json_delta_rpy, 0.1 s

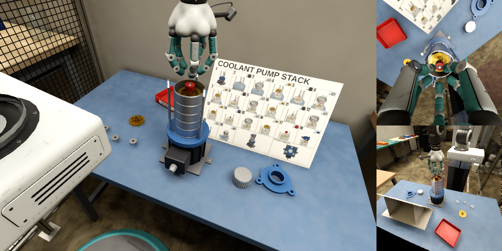R 460 -87 342, 0 0 -100, -100 1 0, 33, tips 0 -25 147, 23 -8 146, 14 20 146, -15 20 147, -23 -8 146. Base. Camera 34 -304 584, 66 33 -68, 48 -88 3

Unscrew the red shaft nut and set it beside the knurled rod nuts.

{"arm": {"position": {"x": -0.4, "y": 0.1, "z": -3.7}}}
